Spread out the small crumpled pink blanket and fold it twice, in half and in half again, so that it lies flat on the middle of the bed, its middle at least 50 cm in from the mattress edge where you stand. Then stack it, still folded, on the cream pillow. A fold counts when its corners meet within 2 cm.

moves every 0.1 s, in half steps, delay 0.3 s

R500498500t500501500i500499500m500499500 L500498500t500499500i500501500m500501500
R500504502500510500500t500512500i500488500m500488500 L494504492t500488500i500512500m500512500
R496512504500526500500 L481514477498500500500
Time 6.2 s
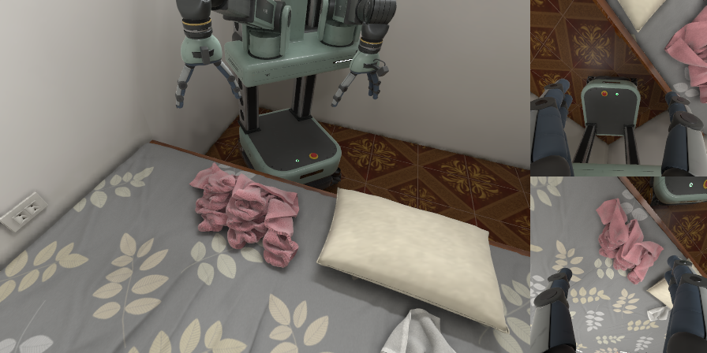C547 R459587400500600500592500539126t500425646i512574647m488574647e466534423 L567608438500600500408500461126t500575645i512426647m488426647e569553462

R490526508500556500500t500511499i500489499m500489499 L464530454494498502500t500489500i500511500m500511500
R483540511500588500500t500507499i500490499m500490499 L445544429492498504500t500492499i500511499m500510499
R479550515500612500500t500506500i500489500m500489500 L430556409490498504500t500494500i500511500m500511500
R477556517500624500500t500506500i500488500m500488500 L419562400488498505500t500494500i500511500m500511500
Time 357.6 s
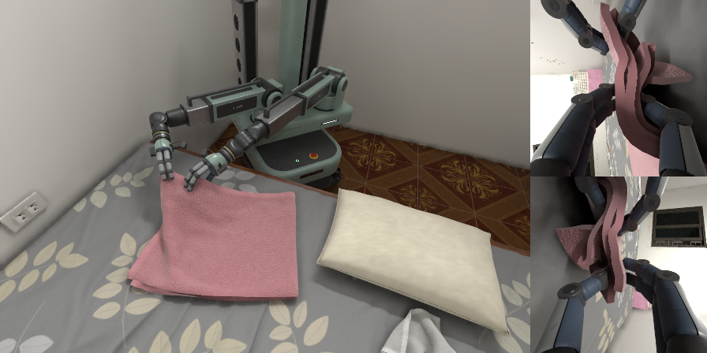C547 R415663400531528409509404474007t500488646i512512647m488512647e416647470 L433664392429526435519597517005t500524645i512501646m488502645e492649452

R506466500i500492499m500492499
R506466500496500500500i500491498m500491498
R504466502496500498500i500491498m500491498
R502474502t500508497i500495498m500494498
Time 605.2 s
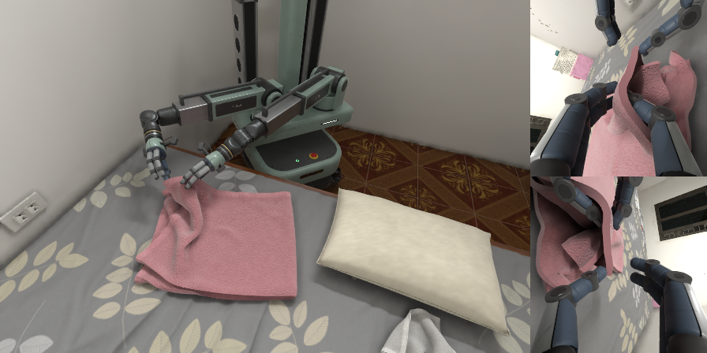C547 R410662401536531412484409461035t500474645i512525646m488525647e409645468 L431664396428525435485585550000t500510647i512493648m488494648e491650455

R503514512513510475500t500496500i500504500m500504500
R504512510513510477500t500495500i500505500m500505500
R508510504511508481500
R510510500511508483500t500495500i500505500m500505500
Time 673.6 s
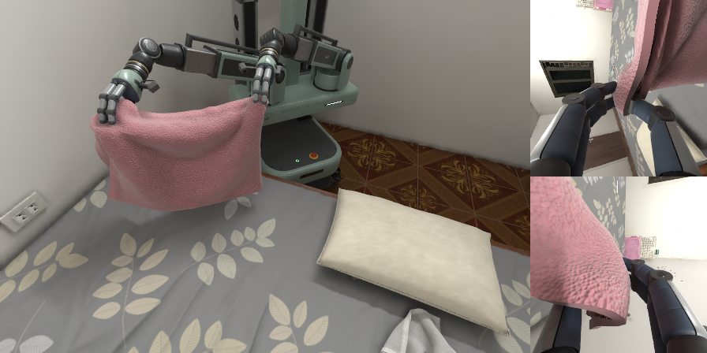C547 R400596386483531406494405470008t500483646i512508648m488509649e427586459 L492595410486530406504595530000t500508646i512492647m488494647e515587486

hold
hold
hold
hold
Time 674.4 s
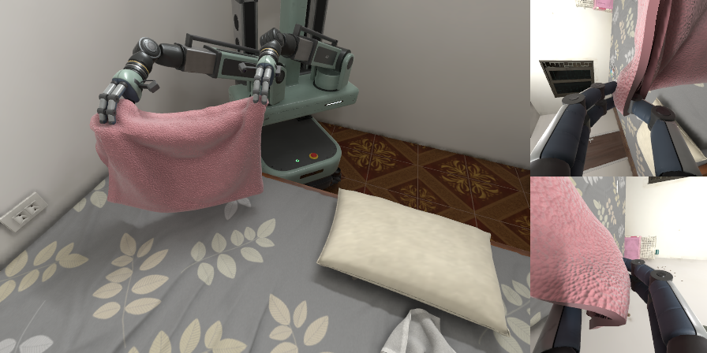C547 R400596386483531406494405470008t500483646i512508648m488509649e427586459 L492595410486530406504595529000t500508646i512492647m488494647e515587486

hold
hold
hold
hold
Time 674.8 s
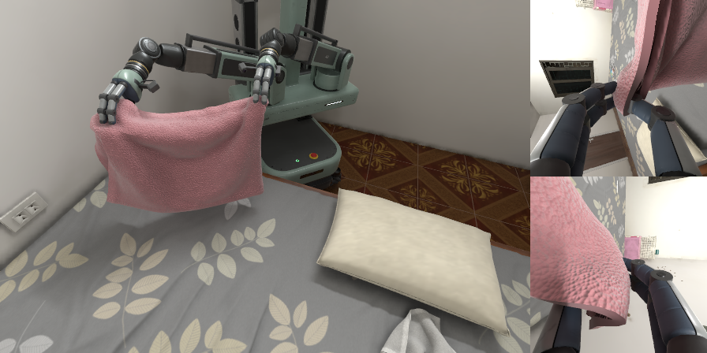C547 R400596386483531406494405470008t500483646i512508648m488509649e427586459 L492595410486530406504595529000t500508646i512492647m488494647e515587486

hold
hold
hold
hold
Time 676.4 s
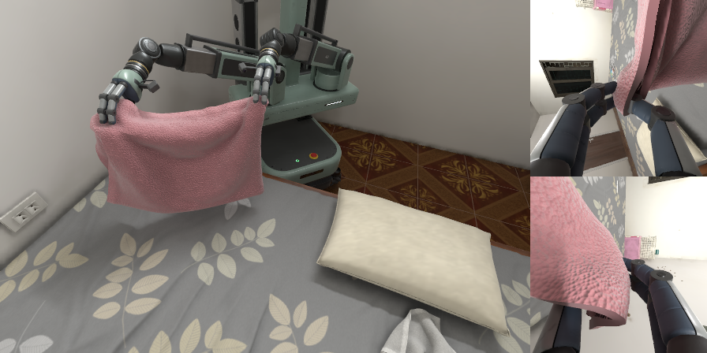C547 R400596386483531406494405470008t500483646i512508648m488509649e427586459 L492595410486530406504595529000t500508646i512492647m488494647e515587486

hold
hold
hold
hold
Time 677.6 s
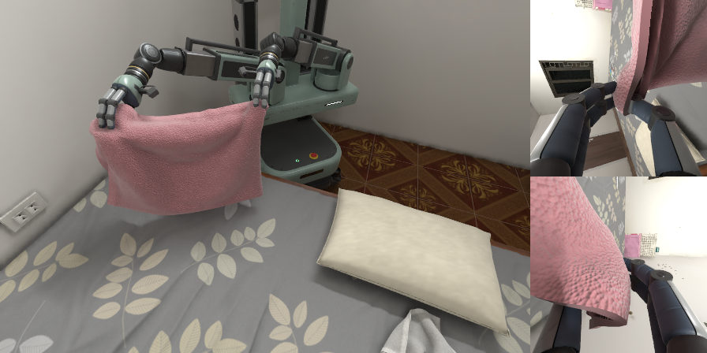C547 R398599385481530407494405470008t500483646i512508648m488509649e427589459 L492599410486530405504595529000t500508646i512492647m488494647e516589486

R543522178468502508500 L544524175468502506500
R540508214478502505500 L542512212478502503500
R531494304484502505500 L533498304484500503500
R517516399492502502500 L519518397492500500500
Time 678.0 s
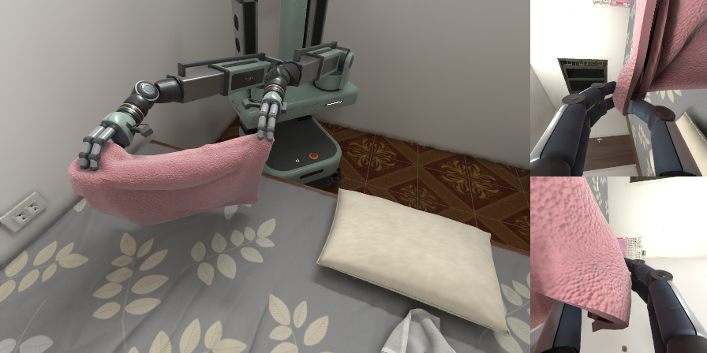C547 R403603338480511403497401490008t500483646i512508648m488509649e428601419 L497603364486510402501599510000t500507645i512492647m488494647e517601446

R506630468506502500500 L508632466506500500500
R502760496520500495500 L506760494520500497500
R499846512532500492500 L502848510532500494500
R495844530536500492500 L497846530538502494500
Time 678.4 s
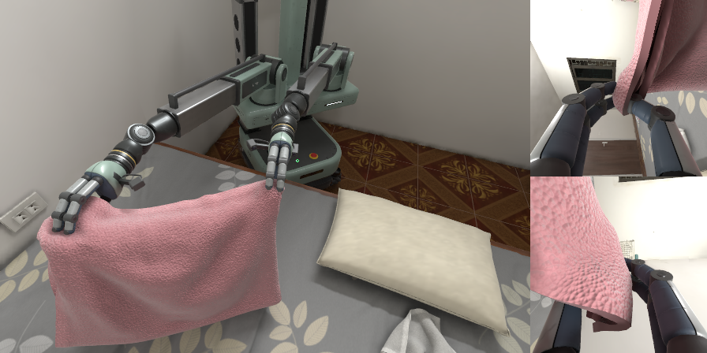C547 R407609313479506402499400494008t500483646i512508648m488509649e431608395 L501609339486505401501600505000t500507645i512492647m488494647e519609422

R493758558540500492500 L495760556540500494500
R493660570538500492500 L493662572538500496500
R495572556528500495500 L495574558528500497500
R497528530m500488495 L496530532
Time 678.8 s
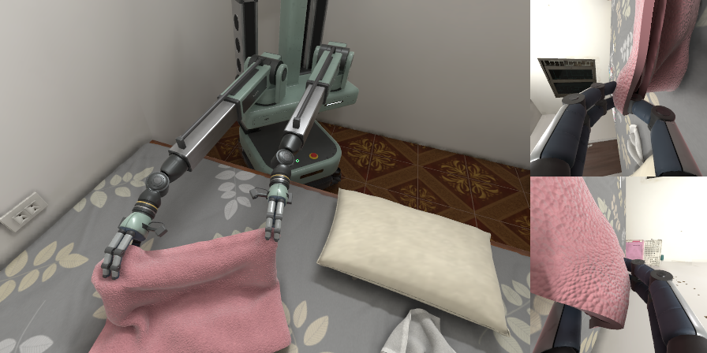C547 R406666317480526405495403475008t500483646i512507648m488508648e430646397 L501666342486525404504597525000t500507646i512492647m488494647e519646424

hold
hold
hold
hold
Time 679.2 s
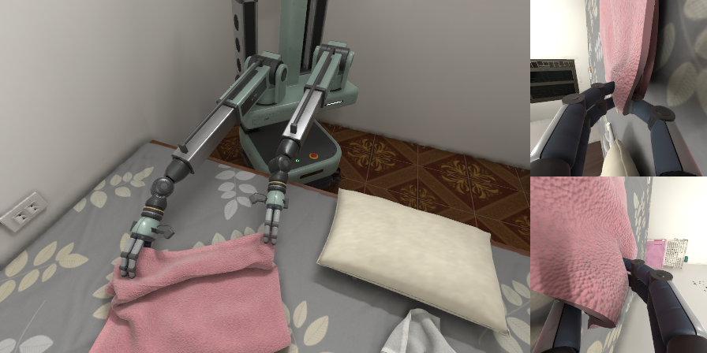C547 R405676324481537409492407464008t500483647i512507648m488508648e429649402 L500676350486536408505593536000t500507646i512492647m488494647e518649429

hold
hold
L502496500
R500496500
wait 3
R503496514502498500500 L502498508
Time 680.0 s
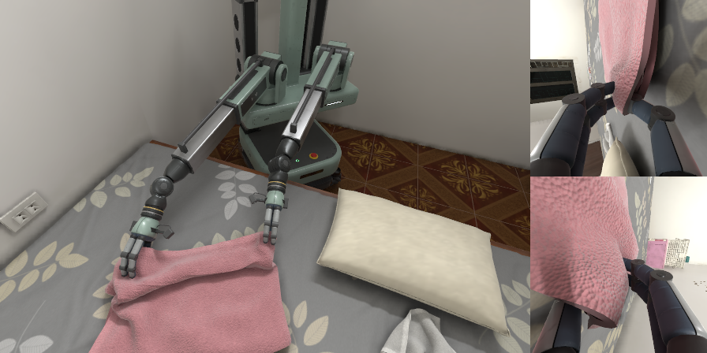C547 R405676324481537409492407464008t500483647i512507648m488508648e429649402 L500675350486537408505593536000t500507646i512492647m488494647e518649429

R507498530502496500500 L507498520
R511498556502492500500 L512500535502500500500
R516500575500488500500 L518502549502498500500
R516500589500484500500 L521502557
R517500595500484500500 L521502561
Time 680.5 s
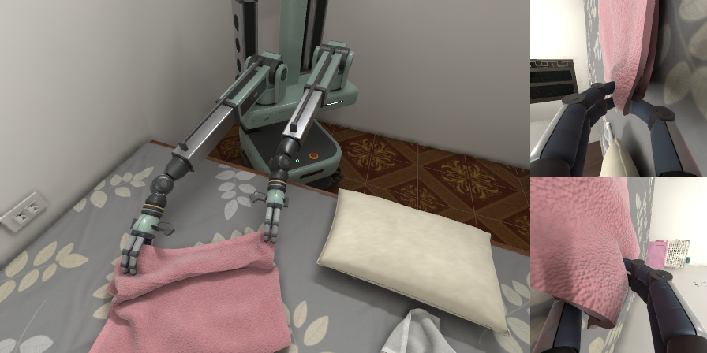C547 R406676329483538409493408463008t500483647i512507648m488508648e429648406 L501676352486537408505593536000t500507646i512492647m488494647e519649431

R517500595502484500500 L521502561
R517500595502484500500 L523502561502498500500
R519500595502484500500 L523502561
R517500597502484500500 L523502563
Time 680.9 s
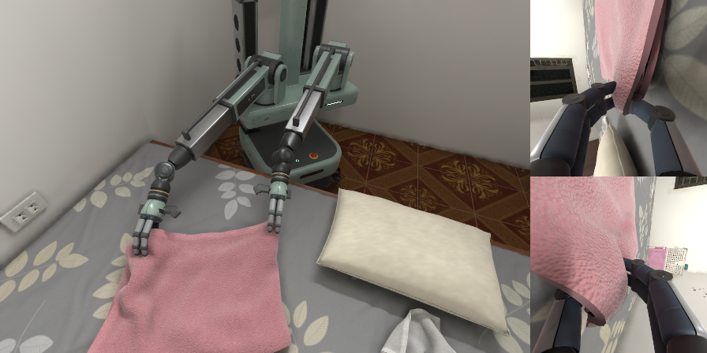C547 R409676344491538408496408462008t500483647i512507648m488508648e428648421 L504676362487537408505593537000t500507646i512492647m488494647e522649441

R519502597502484500500 L521502563502498500500
R517502597502484500500 L521502563
R517502597502484500500 L521502563
R517500597502484500500 L523504563502498500500
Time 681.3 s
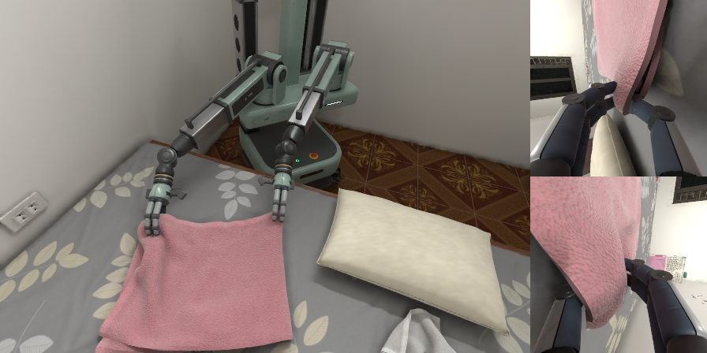C547 R412677359498539408499408461008t500483647i512507648m488507648e428648433 L507677372488538408505592538000t500507646i512492647m488494647e525649449

R519500597502482500500 L521502563
R519500597502482500500 L521502561
R517500597502484500500 L521504561
R517500593502484500500 L523504561502498500500
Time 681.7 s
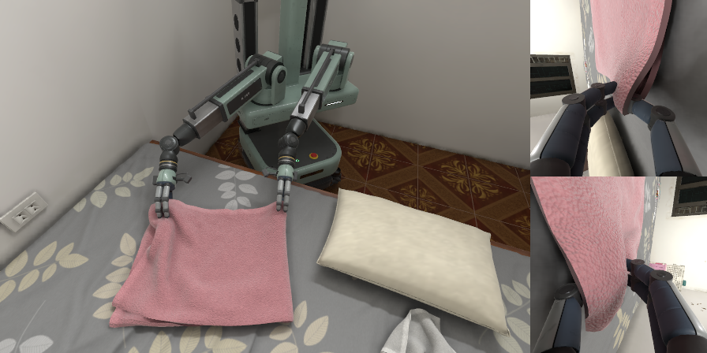C547 R415678376507540408503408460008t500482647i512507648m488507648e427648448 L511678382489539409504592539000t500507646i512492647m488494647e528649459

R516500581502486500500 L521502553
R513500565500488500500 L516500543
R508500542 L509500526
L505500514
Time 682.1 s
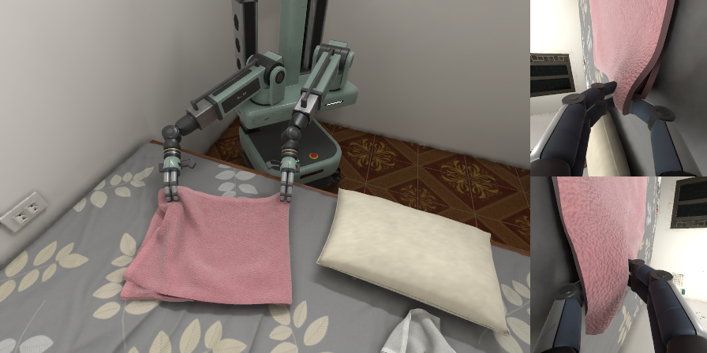C547 R418678392515540410506409460008t500482647i512507648m488507648e427647462 L514679393490540409504592539000t500507646i512492647m488494647e531649469

hold
hold
R500496502
hold
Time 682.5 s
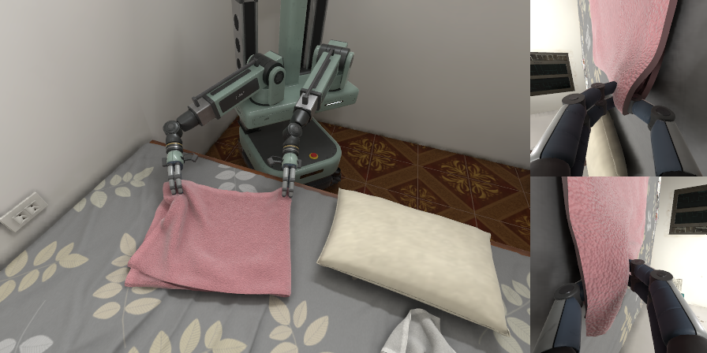C547 R419679399519540410508408461008t500482647i512507648m488507648e427648469 L516679397490540409504592540000t500507646i512492647m488494647e533649475

hold
L502498498504500500500t500475485i500519490m500520489
L502500496506500500500t500491494i500505496m500505495
L502500496508500500500t500511499i500489499m500488499
L502500496510500498500t500518500i500484500m500482499
L502500496510500498500t500521501i500482501m500481500
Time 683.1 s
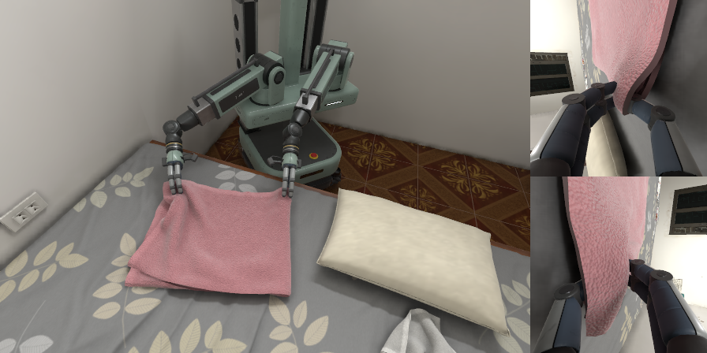C547 R419678399519540410508408460008t500482647i512507648m488507648e427648469 L516679397490541409504591541000t500508646i512492647m488494647e533649475

L500502494510500500500i500488501m500488501
L500502494510500500500t500505500i500496500m500495500
L500502494510500500500t500499500
L500500494510500500500m500501500
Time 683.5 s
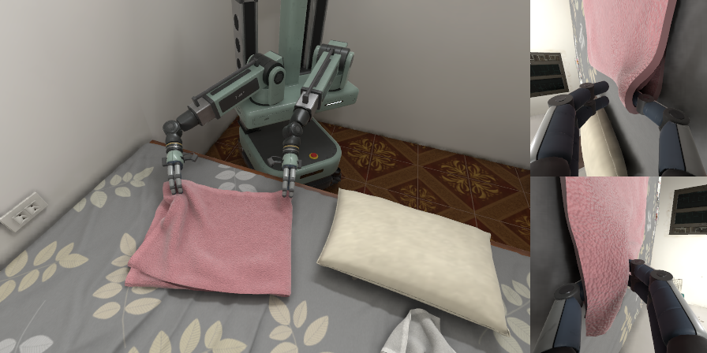C547 R419678399519540410508408460008t500482647i512507648m488507648e427648469 L516680397490546412505589546031t500525646i512476647m488477646e533647473

L500500496508500500500t500499500m500501500
L500500508m500500501
L499500522t500501500i500499500m500499500
L498498534
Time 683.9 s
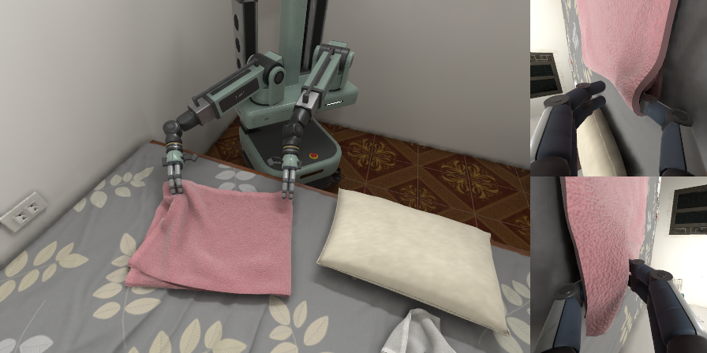C547 R419678399519540410508408460008t500482647i512507648m488507648e427648469 L516680395491551415505586551035t500526646i512474647m488475647e532644470

L498498538
L500498540
L500498540t500501500m500499500
L498498540
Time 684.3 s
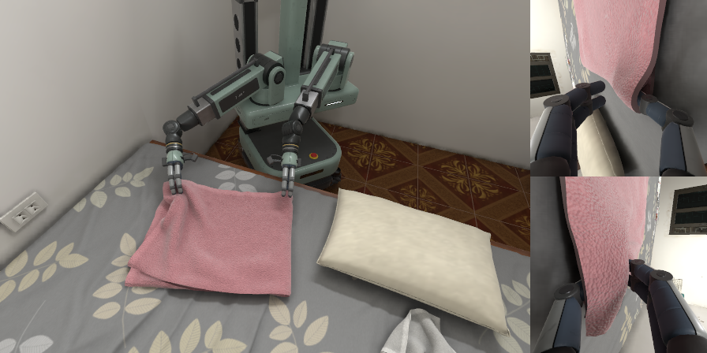C547 R419678399519540410508408460008t500482647i512507648m488507648e427648469 L515680399491552415505585552036t500527646i512474647m488474647e532644472

L494494538500502500500
R502488500496496500500 L474484539494508500500
R502478498492496498500 L452470540488514503500
R500470498488494499500 L436460541484518503500
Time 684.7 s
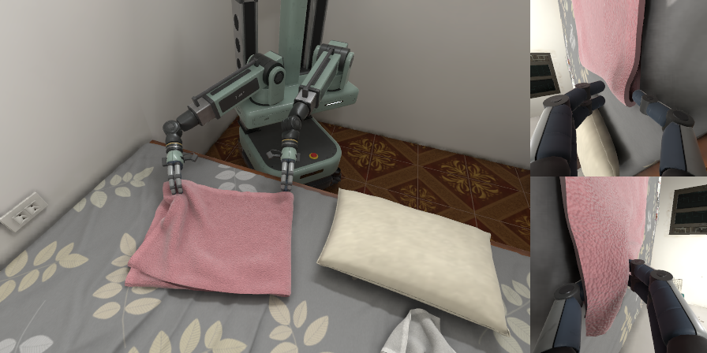C547 R419678399519540410508408460008t500482647i512507648m488507648e427648469 L515680406491552415506585552037t500528646i512474647m488474647e533644479

R500466496486494499500 L430456539482520503500
R500466496486494497500 L428456540480522505500
R502466496486494497500 L426458538480524505500
R502468498484496497500 L415468524482528507500
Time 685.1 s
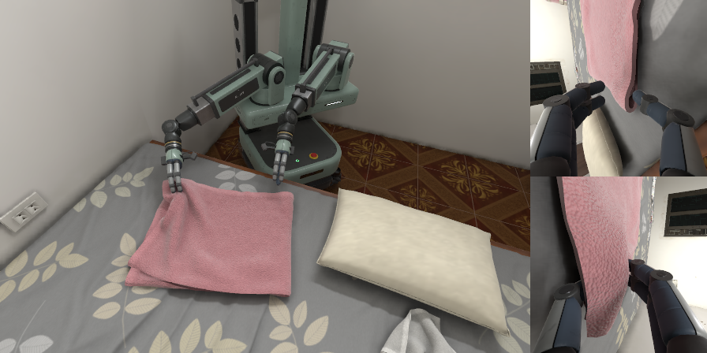C547 R419675399521536409508407465008t500483647i512507648m488507648e426647469 L507675413483546413509589545038t500528646i512473647m488473647e531643486

R502468498484496497500 L400478511484532507500
R502468496484494497500 L390486499486536507500
R502468496486494497500 L388486493486536507500
R502466496486494497500 L387486491486538509500
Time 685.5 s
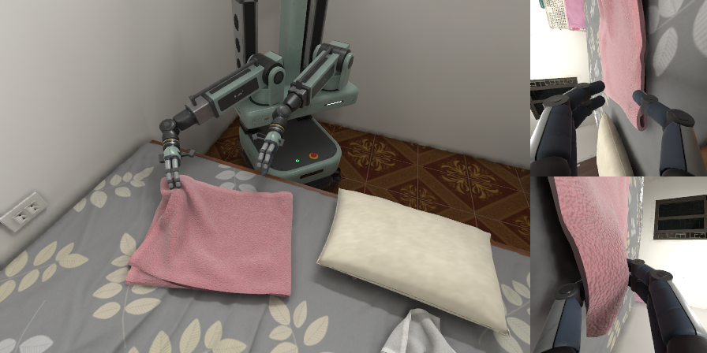C547 R419670398524527407507404474008t500483647i512508648m488507648e424647469 L493669418469536412512593534038t500528646i512473647m488473647e527642492

R502466496486494495500 L388486493486538509500
R500466496486494495500 L388486493484538511500
R500470496486494495500 L388488493486538511500
R500478498 L389488491488538511500
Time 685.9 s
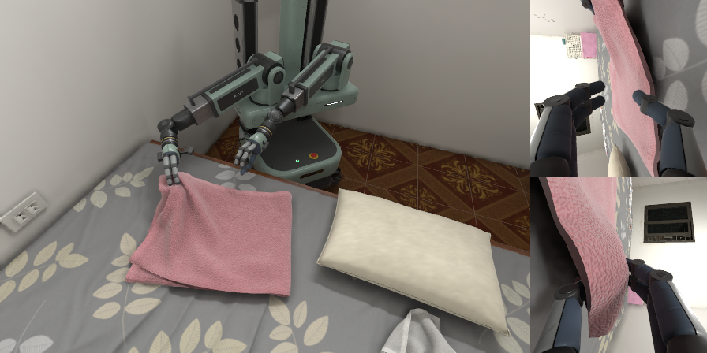C547 R420664397528519406505402482008t500483647i512508648m488508648e422647469 L472667417450527418514596523038t500528646i512473647m488473647e519644488

L389490491490538510500
R502494500498500500500 L389490491490538510500
L395490491490536510500
L428490493492526508500
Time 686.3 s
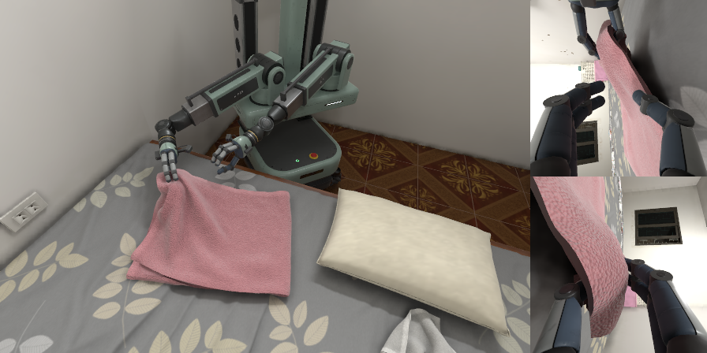C547 R420660396531511406503401489008t500483646i512508648m488508648e420647469 L452664416432517429512598512038t500528646i512473647m488473647e511648480

L464494498
L490496500
hold
hold
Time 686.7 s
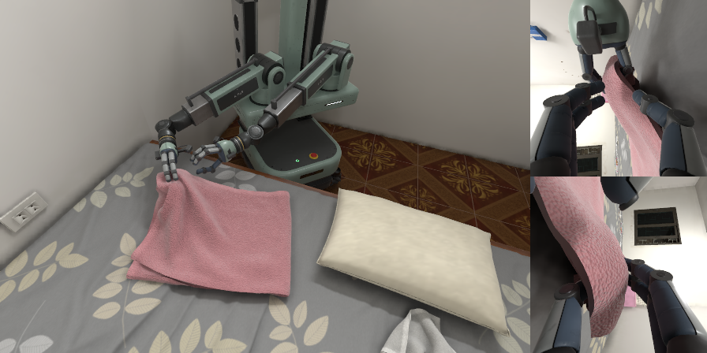C547 R420660396531511405503401490008t500483646i512508648m488508648e421647469 L436663415419510442509599506038t500528646i512473647m488473647e502651470

R502474502498500500500
R502452502
R504436502496500500500
R504432500
R504432500
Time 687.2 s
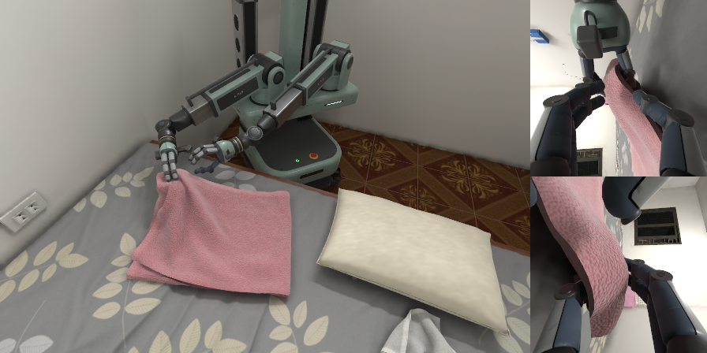C547 R420659396531511405503401490008t500483646i512508648m488508648e421647469 L435663415418510443508600505038t500528646i512473647m488473647e501651469

R504432500496500498500
R504432502
R504436502
R502452502
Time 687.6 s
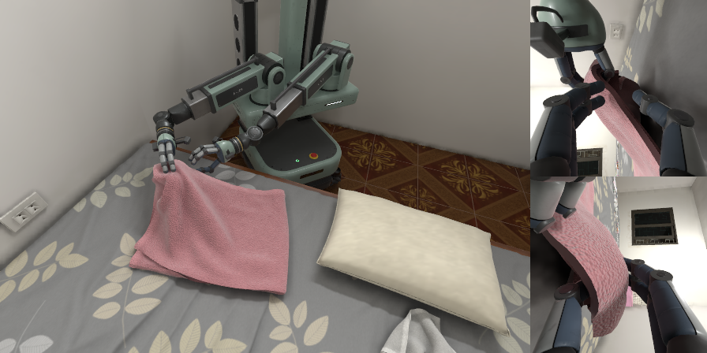C547 R420648396530509405503400491008t500483646i512508648m488508648e422639469 L435663415418510443508600505038t500528646i512473647m488473647e501651469

hold
hold
hold
R502496500
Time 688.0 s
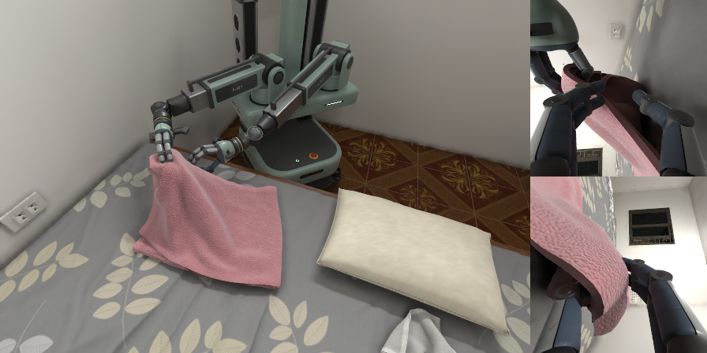C547 R421638396530508405502400492008t500483646i512508648m488508648e422631469 L435663415418510443508600505038t500528646i512473647m488473647e501651469

hold
hold
hold
hold
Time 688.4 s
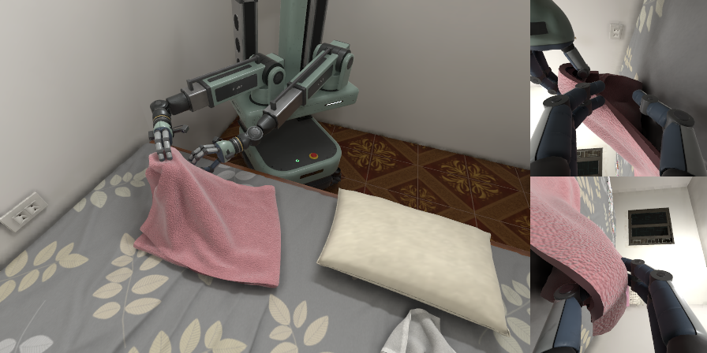C547 R421637396530508405502400493008t500483646i512508648m488508648e422631469 L435663415418510443508600505038t500528646i512473647m488473647e501651469

hold
hold
hold
hold
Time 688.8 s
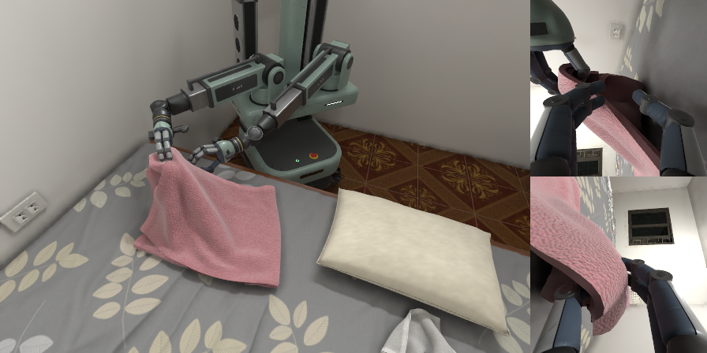C547 R421637396530508405502400493008t500483646i512508648m488508648e422631469 L435663415418510443508600505038t500528646i512473647m488473647e501651469

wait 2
L504502492500496500500
L505506486500492500500
L507508480500488500500
L507508480500486500500
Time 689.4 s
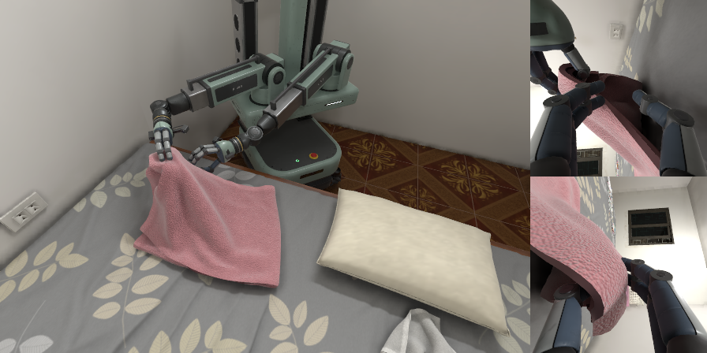C547 R421637396530508405502400493008t500483646i512508648m488508648e422631469 L435663415418510443508600505038t500528646i512473647m488473647e501651469

L507510478500486500500
L507510478500486500500
L507510478500486500500
L507508480500488500500
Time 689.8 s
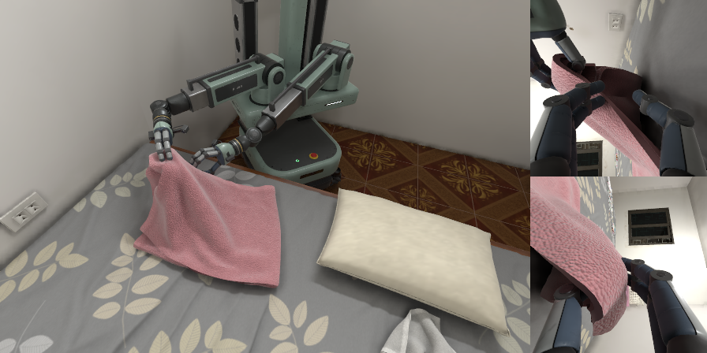C547 R421637396530508405502400493008t500483646i512508648m488508648e422631469 L436665411423510437508600506038t500528646i512473647m488473647e499653468

L505506486
L504502492
hold
L502498498500498500500
